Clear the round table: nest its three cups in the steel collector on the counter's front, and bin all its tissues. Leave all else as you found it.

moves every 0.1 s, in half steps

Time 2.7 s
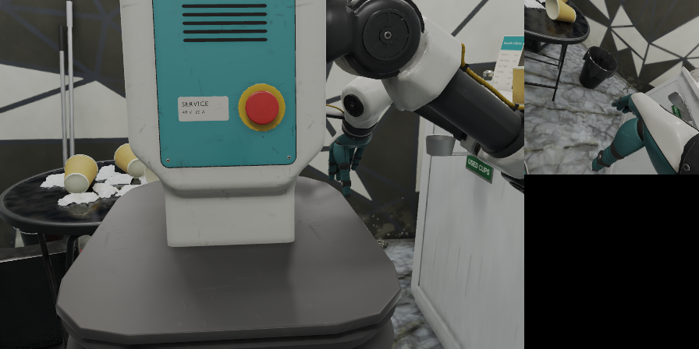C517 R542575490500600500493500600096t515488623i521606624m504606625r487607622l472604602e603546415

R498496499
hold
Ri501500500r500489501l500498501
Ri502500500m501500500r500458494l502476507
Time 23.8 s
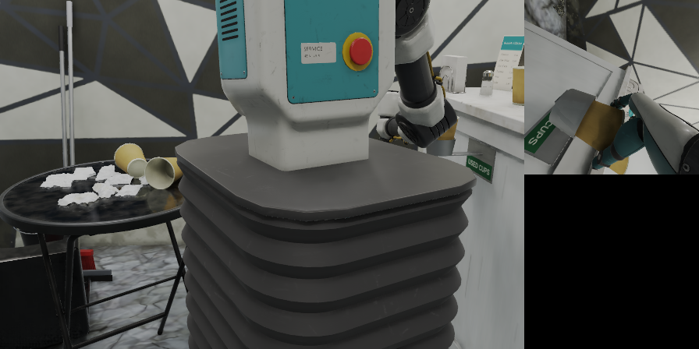C517 R636563603596526503496500600096t515489623i524602625m506605626r490540561l478540555e587542498

Ri500503499r500500502l500500502
R499488497r500500502l501500502
R499476497
R499460497r500500502l501500502
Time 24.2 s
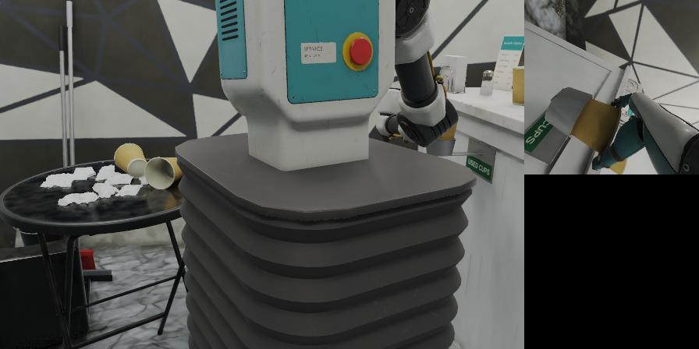C517 R636560603596526503497500600096t516489623i524605625m506605626r490541563l479539557e587542498

R500446496r500500502
R500442496r500500502l500500502
R499454497
R499470497r500500501
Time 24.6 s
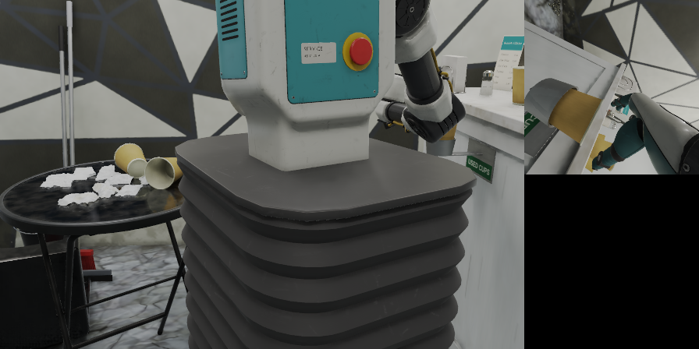C517 R636550603596526504496500600096t516489623i524605625m506605626r490541565l478539559e591540498

R499484497
hold
hold
hold
B500500503
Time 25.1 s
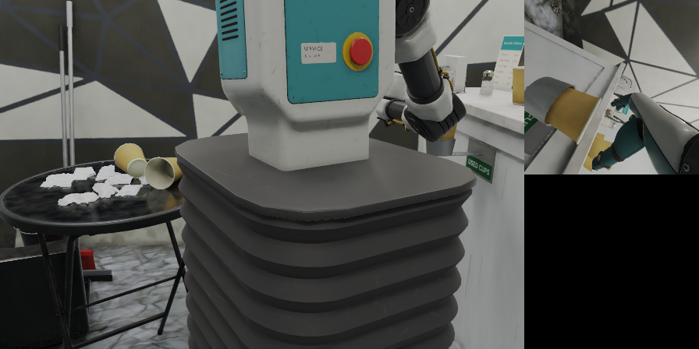C517 R636550603596526503496500600096t516489623i524605625m506605626r490541566l478539560e591539498

B500500511
B500500524
B500500537
B499500548
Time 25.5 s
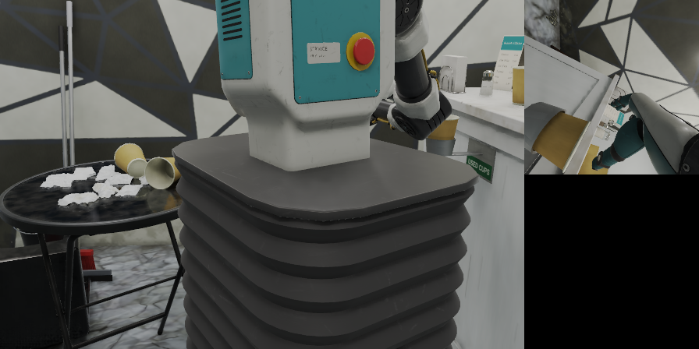C517 R620550613596526512488500599096t516489623i524605625m506605626r490541566l478539560e586539503

B499500557
B499500565
B500500571
B500501576
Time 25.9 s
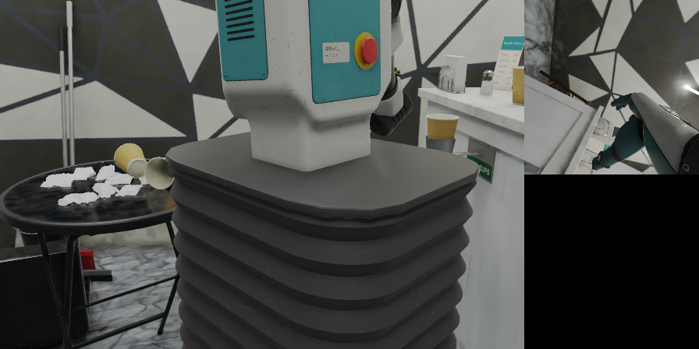C517 R579550630592526531468500595096t516489623i524605625m506605626r490541566l478539560e569539515

B499501577
B499500575
B499500573
B499500566
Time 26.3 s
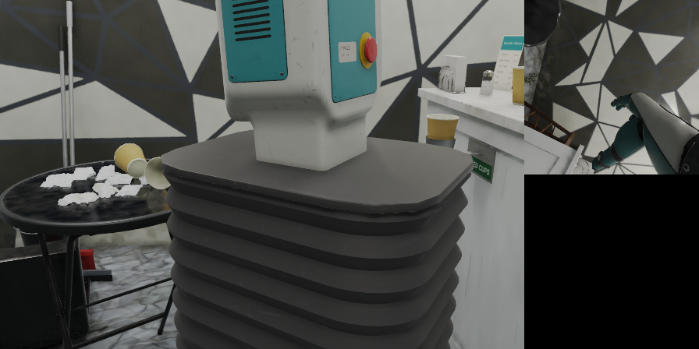C517 R536550639584526548450500587096t516489623i524605625m506605626r490541566l478539560e546539525

B500500559
B500500550
B500500540
B500500528
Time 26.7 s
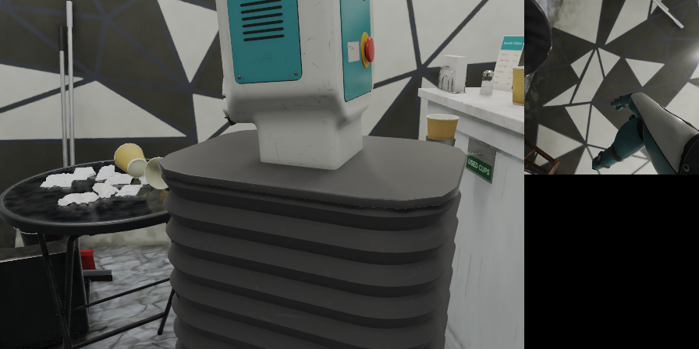C517 R500550639575526561436500577096t516489623i524605625m506605626r490541566l478539560e529539529

B500500514
hold
hold
hold
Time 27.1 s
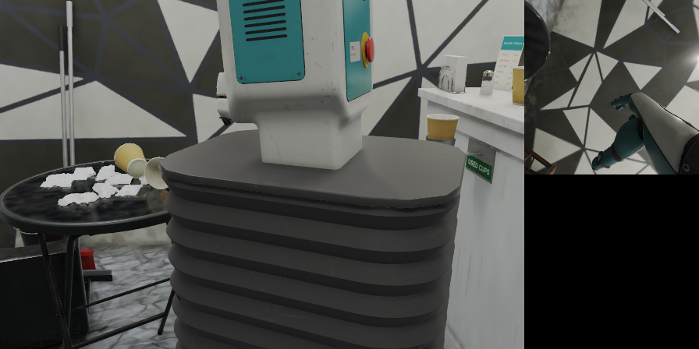C517 R497550639574526563435500576096t516489623i524605625m506605626r490541566l478539560e527539529

hold
hold
R489498486499498502500t500499500i500501500m500502500
R475502474498494504500
R455510456497490507500
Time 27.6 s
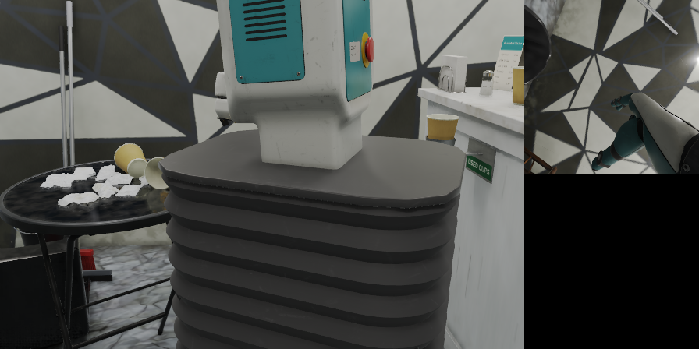C517 R494551637572527564434500575096t515488623i524606624m506606626r490541566l478539560e527541528

R438514439497486512500
R428518428493482514500
R428518423492482516500
R430520419490482515500
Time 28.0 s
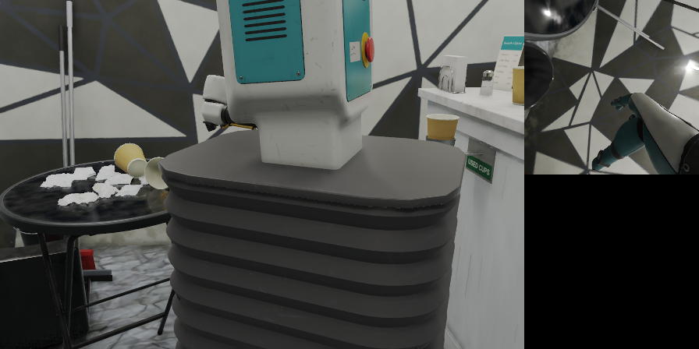C517 R479555623561537570425496566096t515488623i524606624m506607626r490541566l478539560e527547522

R429520417489480517500
R430520419489478517500
R431520418489478519500
R431522418486476520500
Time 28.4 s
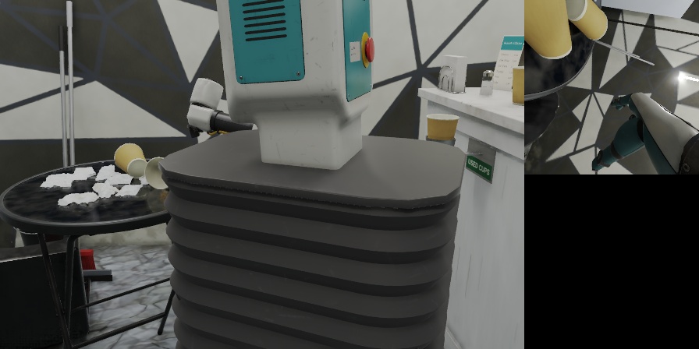C517 R463561606544549575417491554096t515488623i524606624m506607626r490541566l478539560e526554513

R434520421486476520500
R433520419485476522500
R433520419485478522500
R433522419483478521500
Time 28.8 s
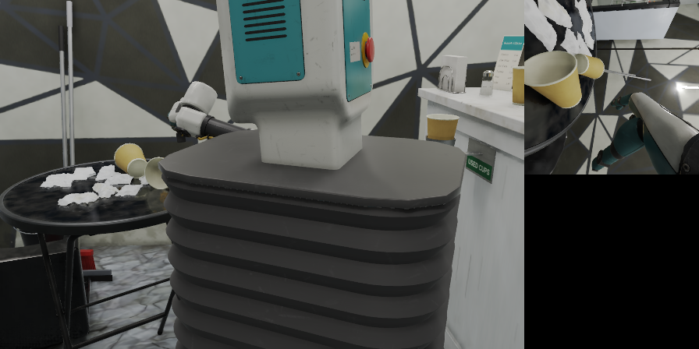C517 R448567589522562575410483541096t515488623i524606624m506607626r490541566l478539560e524560503

R435522419482476523500
R439522424484478523500
R447524430486480520500
R460518445488484516500
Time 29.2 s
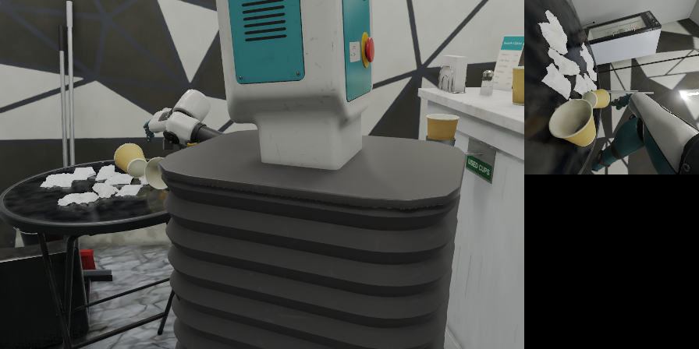C517 R433573572500573569408472529096t515488623i524606624m506607626r490541566l478539560e520565492

R475512464490490511500
R489504481
hold
R501496498
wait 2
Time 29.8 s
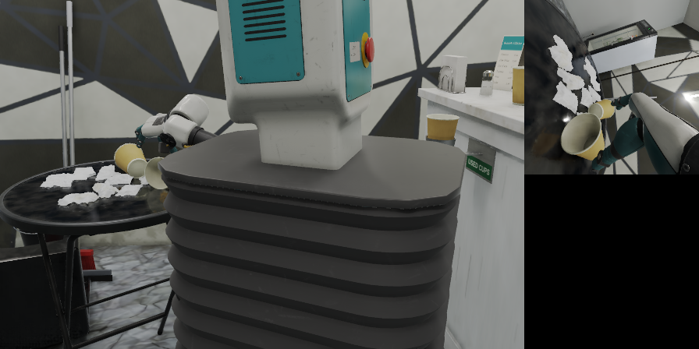C517 R430575567493575565408469526096t515488623i524606624m506607626r490541566l478539560e520565489

hold
R501510498
R500526500
R498546504
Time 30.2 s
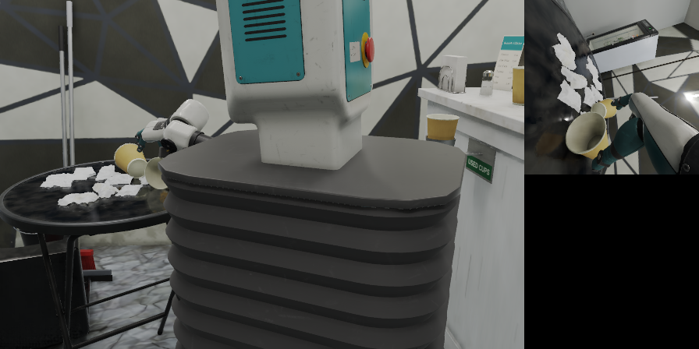C517 R429579568493575565408469526096t515488623i524606624m506607626r490541566l478539560e520566489

R498556508500498500500
R499556511
R500546513t500505501i500495501m500494500
R498530513t500511501i500488501m500488500
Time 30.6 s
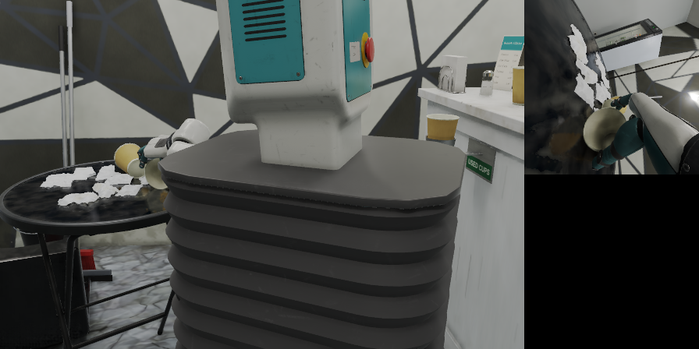C517 R429591571493576565408470525096t516491624i524602625m506603626r490541566l478539560e520566489

R498516508t499512501i500487501m500489500
R501506503t499512500i500495500m500489500
Rt500503501i499499501m500501500
R503504499t501507502i499497501m500499500r500500498l501500498
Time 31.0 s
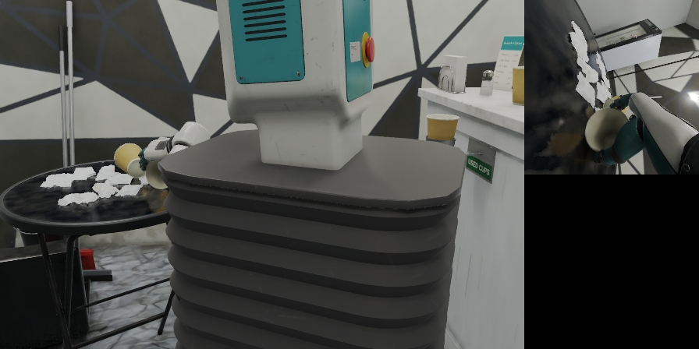C517 R429592572492575566408469525085t515497624i524598625m506597626r490541566l478539560e520565490

Rt501506502r500500497
Rt501507501i500494501m500497500l501500497
Rr500500497
R503500499r500500497l500500498
R503486499m500497500l500500498
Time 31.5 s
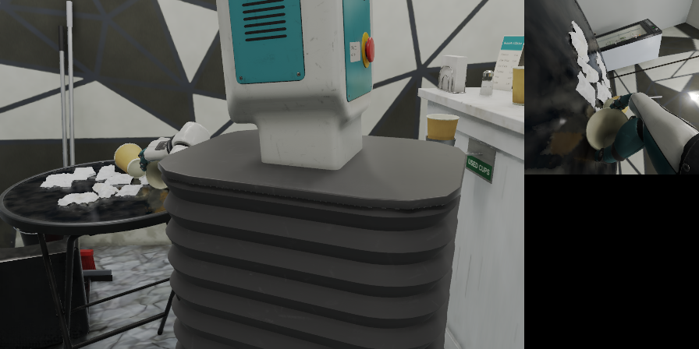C517 R429592572492575565408469525082t515499625i524597626m506596625r490541561l479540556e520565490

R501468498r500501497l500500498
R500442500498504504500
R498422504497508507500l500501498
R499420511494514513500
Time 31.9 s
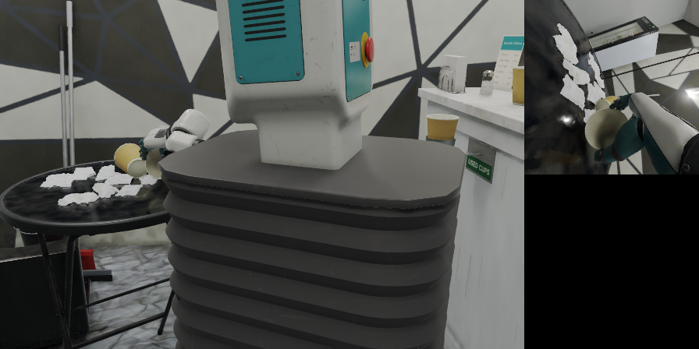C517 R429582572493576564410467528081t516499625i524596626m506595625r490541559l478540554e519565492

R498428519489518517500
R500438522488522521500
R501444525488526521500
R503448526488528521500
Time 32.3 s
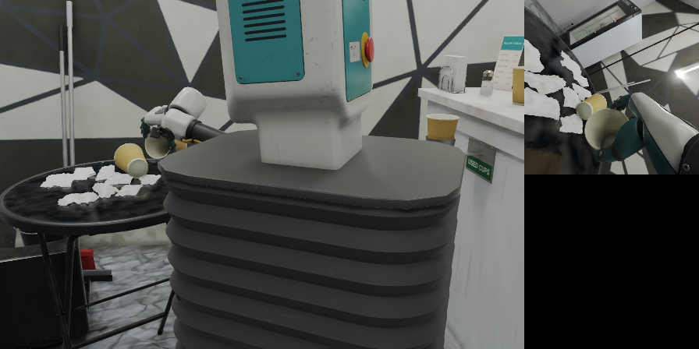C517 R429569577491580559421459545080t516500625i524595626m506594625r490542558l478541553e516562497

R505452527487528523500
R509458527489526523500
R510460529490526522500
R512462530488528521500
